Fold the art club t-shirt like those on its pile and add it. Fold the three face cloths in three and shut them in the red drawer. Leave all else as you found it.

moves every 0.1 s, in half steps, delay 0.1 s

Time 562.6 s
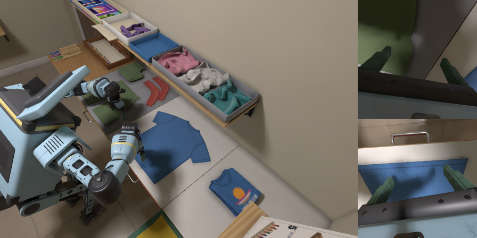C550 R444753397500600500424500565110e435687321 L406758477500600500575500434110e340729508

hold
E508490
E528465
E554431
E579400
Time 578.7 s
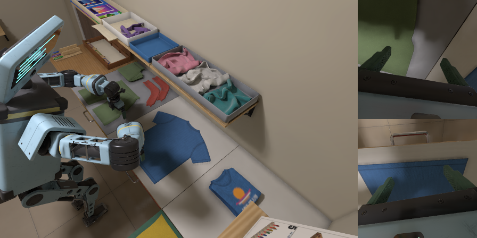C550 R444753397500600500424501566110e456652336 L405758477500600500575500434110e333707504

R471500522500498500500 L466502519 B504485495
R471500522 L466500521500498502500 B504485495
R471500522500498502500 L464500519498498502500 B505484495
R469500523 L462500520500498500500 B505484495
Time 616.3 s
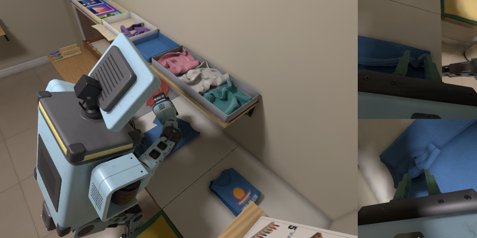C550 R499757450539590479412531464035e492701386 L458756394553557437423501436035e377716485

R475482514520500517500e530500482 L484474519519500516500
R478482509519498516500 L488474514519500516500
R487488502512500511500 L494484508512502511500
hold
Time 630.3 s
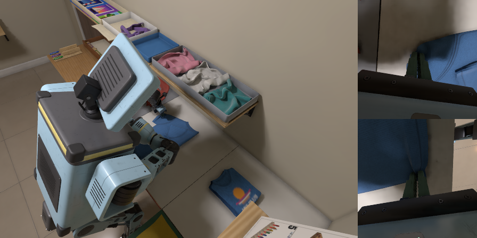C550 R429769425500600500423500436006e490716378 L477769485520597517563500422003e393696492

R505506503
R505506503 L502506496
R505506503500500500490
L501508498
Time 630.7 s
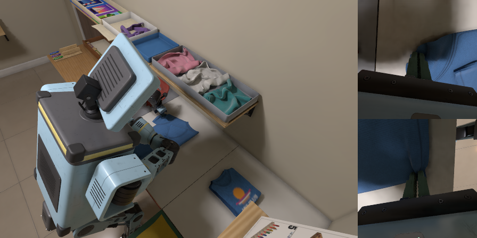C550 R429769425500600500423500436006e490716378 L478769484520597517563500422003e394696491

hold
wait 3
L501506498
R502504501502500501500 L501502498
R502502501504500502500 L501498498502500501500
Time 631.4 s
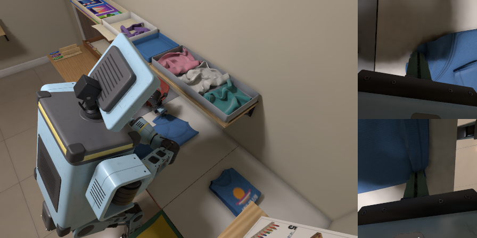C550 R430769425500600500423500436004e490716378 L478769484520597517563500422003e394696491

R503500499504500505500 L503492499504500502495
R503496499506500505500 L505488496504500502500
R502492496510500507500 L505482494504500505500
R502490496510500507500 L506478492504500505500
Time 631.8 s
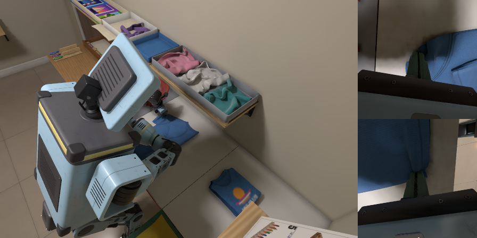C550 R430769425497600504423500436004e493717376 L479767483518597519563503422002e395696491

R504488497511500510500 L508476488506500505500
R504486497511500510500 L509476487506500505500
R505486494511500510500 L513476484506500505500
R505486491513500509500 L516476481506500505500
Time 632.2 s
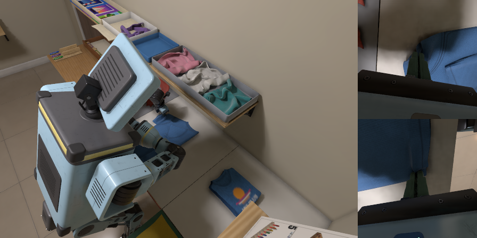C550 R431766424490599512423500436004e497718372 L480761481515596523562509422002e399694491

R506486492513500509500 L520478474506500505500
R506486492511500510500 L522480471506498505500
R507486490511500510500 L526482468506500505500
R508486488512500511500 L526482468506500505500e546488481
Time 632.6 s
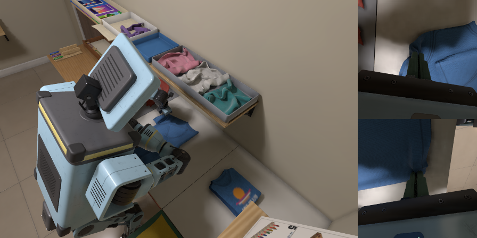C550 R432762422482596522423500436004e504719365 L486756475510596528562516423002e409692487

R508486488512500511500 L526484466508500506500e547488479
R508486488511500510500 L529486466508500506500e549492476
R508490488511500510500 L530490464506500505500e548496473
R510490489513500509500 L530490464506500505500e547496470
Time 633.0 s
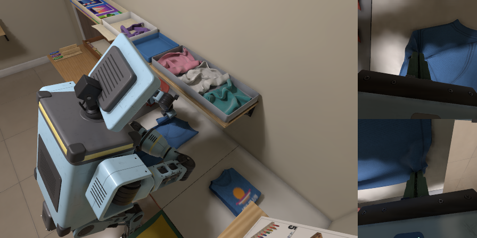C550 R434759420476592529423500436004e508721360 L491753468507594532561522424002e417690484

R511492488513500509500 L528496463506500505500e546498468
R509494487512498511500 L529498461507500504500
R508496489511498510500 L528500463507500504500
R508496488511500510500 L529500466506500505500
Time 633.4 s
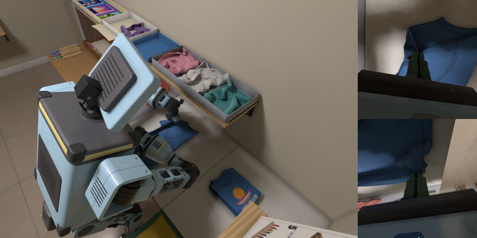C550 R436758418469587538423500436004e513722351 L497752460503593537561527425002e427690477

R509496491513500509500 L528502467506500505500
R508496488513500509500 L528504467506500505500
R506498488512500511500 L526508468506500505500
R507502490512500511500 L525510470506500505500
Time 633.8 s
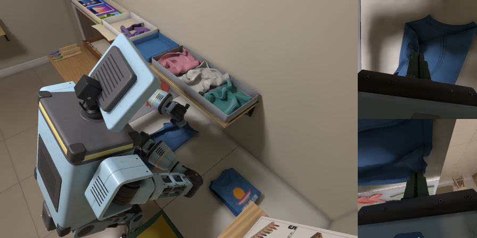C550 R438757415463581546423500436004e516724342 L503753453499591541559533427002e436690468

R506504492512500511500 L523514474507500504500
R505502494512500508500 L518516478507502504500
R505504496512500508500 L514518482506502505500
R505506496511500510500 L512518486506500505500
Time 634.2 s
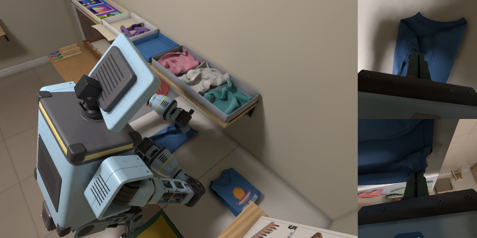C550 R439757414457574552423501436004e517726332 L508756447496589545558539428002e443692459

R503508495511500510500 L511518488506500505500
R502508496512500508500 L509518491507500504500
R500508496510500507500 L505518494505500503500
R501508498508500506500 L503516495503500504500
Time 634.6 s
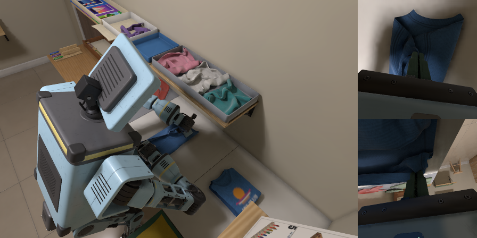C550 R440759413452566558423501436004e518728324 L510760445493587549556544430002e446694452

R501506498506500505500 L501514498503500504500
R501504498504500505500 L501510498504500502500
R500502500e504496497 L500506500
hold
